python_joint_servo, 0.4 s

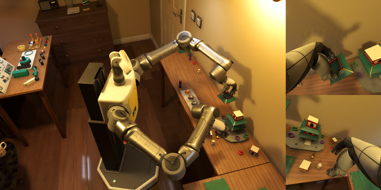R joints 72 54 -52 106 -123 87 -112, 637 -131 913, 1 6 -100, 100 -8 0, 63, tips 12 11 134, 25 91 136, 7 90 136, -11 44 71. L joints 106 49 -94 80 -103 80 -93, 722 160 967, -1 1 -100, -84 -54 0, 42, tips 14 -21 134, 26 -79 135, 7 -79 136, -11 -46 61. Torso joints 584. Base. Camera 424 -972 1995, -17 71 -68, 98 16 -8
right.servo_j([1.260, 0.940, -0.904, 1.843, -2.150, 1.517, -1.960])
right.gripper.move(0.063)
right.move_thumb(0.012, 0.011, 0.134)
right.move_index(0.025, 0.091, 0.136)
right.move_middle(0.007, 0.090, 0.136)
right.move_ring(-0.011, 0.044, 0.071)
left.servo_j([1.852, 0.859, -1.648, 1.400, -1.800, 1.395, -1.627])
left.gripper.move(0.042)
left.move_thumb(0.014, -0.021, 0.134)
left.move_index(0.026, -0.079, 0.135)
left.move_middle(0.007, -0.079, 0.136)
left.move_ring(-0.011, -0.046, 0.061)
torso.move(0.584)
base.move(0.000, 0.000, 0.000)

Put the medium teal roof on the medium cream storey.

right.servo_j([1.259, 0.940, -0.904, 1.843, -2.150, 1.517, -1.960])
right.gripper.move(0.064)
left.servo_j([1.863, 0.657, -1.599, 1.159, -1.777, 1.363, -1.775])
left.gripper.move(0.028)
left.move_thumb(0.014, -0.039, 0.131)
left.move_index(0.024, -0.071, 0.134)
left.move_middle(0.007, -0.070, 0.133)
